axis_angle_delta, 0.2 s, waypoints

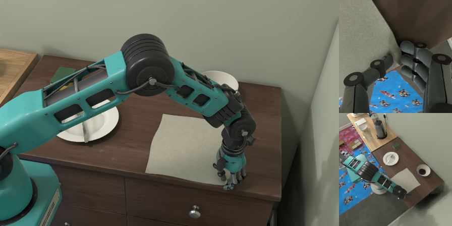R 267 -525 13, 0 0 -100, -54 -84 0, 9, tips 0 -11 119, 19 13 122, 0 13 122, -19 13 122. Camera -541 -486 962, 74 12 -67, 19 -98 3

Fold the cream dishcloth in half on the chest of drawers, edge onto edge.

position: 0.6 2.2 3.0; rotation: -0.01 0.00 1.00 6.0; gripper: 0.2; thumb: 0.0 0.3 -0.1; index: 0.0 -0.3 0.0; middle: 0.0 -0.3 0.0; ring: 0.0 -0.3 -0.1
